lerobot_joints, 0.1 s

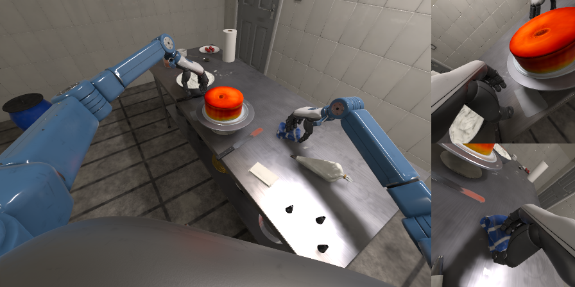R joints 45 36 -38 86 57 -68 -10, 846 -239 23, 1 0 -100, 79 61 1, 67, tips 21 23 176, 30 112 178, 6 111 178, -18 110 172, -39 113 155. L joints 75 37 -64 53 95 -67 -44, 948 331 131, 0 0 -100, -61 79 0, 60, tips 21 -26 176, 30 -107 178, 6 -107 178, -18 -108 173, -40 -111 155. Torso joints 382. Camera 136 19 654, 65 16 -75, 23 -97 0
{"right_j1.pos": 44.7, "right_j2.pos": 35.5, "right_j3.pos": -37.8, "right_j4.pos": 86.1, "right_j5.pos": 57.3, "right_j6.pos": -67.8, "right_j7.pos": -9.7, "right_grip.pos": 49, "right_thumb_x.pos": 21.4, "right_thumb_y.pos": 22.8, "right_thumb_z.pos": 176.4, "right_index_x.pos": 29.9, "right_index_y.pos": 111.7, "right_index_z.pos": 178.4, "right_middle_x.pos": 5.5, "right_middle_y.pos": 111.3, "right_middle_z.pos": 177.9, "right_ring_x.pos": -17.6, "right_ring_y.pos": 110.4, "right_ring_z.pos": 172.5, "right_little_x.pos": -39.3, "right_little_y.pos": 113.4, "right_little_z.pos": 155.1, "left_j1.pos": 74.7, "left_j2.pos": 36.7, "left_j3.pos": -64.1, "left_j4.pos": 53.5, "left_j5.pos": 94.8, "left_j6.pos": -67.1, "left_j7.pos": -43.6, "left_grip.pos": 44, "left_thumb_x.pos": 21.3, "left_thumb_y.pos": -25.6, "left_thumb_z.pos": 176.4, "left_index_x.pos": 29.8, "left_index_y.pos": -107.2, "left_index_z.pos": 177.7, "left_middle_x.pos": 5.8, "left_middle_y.pos": -107.4, "left_middle_z.pos": 178.4, "left_ring_x.pos": -17.7, "left_ring_y.pos": -107.7, "left_ring_z.pos": 172.6, "left_little_x.pos": -39.6, "left_little_y.pos": -110.7, "left_little_z.pos": 155.5, "t1.pos": 382.3}

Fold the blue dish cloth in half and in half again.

{"right_j1.pos": 44.8, "right_j2.pos": 35.3, "right_j3.pos": -38.2, "right_j4.pos": 85.5, "right_j5.pos": 57.2, "right_j6.pos": -68.3, "right_j7.pos": -9.8, "right_grip.pos": 46, "right_thumb_x.pos": 21.4, "right_thumb_y.pos": 25.8, "right_thumb_z.pos": 176.4, "right_index_x.pos": 29.9, "right_index_y.pos": 109.4, "right_index_z.pos": 178.4, "right_middle_x.pos": 5.5, "right_middle_y.pos": 109.9, "right_middle_z.pos": 177.9, "right_ring_x.pos": -17.6, "right_ring_y.pos": 108.4, "right_ring_z.pos": 172.5, "right_little_x.pos": -39.3, "right_little_y.pos": 111.4, "right_little_z.pos": 155.1, "left_j1.pos": 74.7, "left_j2.pos": 36.6, "left_j3.pos": -64.1, "left_j4.pos": 53.4, "left_j5.pos": 94.8, "left_j6.pos": -67.1, "left_j7.pos": -43.6, "left_grip.pos": 44, "left_thumb_x.pos": 21.2, "left_thumb_y.pos": -25.3, "left_thumb_z.pos": 176.4, "left_index_x.pos": 29.8, "left_index_y.pos": -106.9, "left_index_z.pos": 177.8, "left_middle_x.pos": 5.8, "left_middle_y.pos": -107.4, "left_middle_z.pos": 178.5, "left_ring_x.pos": -17.7, "left_ring_y.pos": -108.4, "left_ring_z.pos": 172.6, "left_little_x.pos": -39.5, "left_little_y.pos": -111.1, "left_little_z.pos": 155.5, "t1.pos": 382.1}
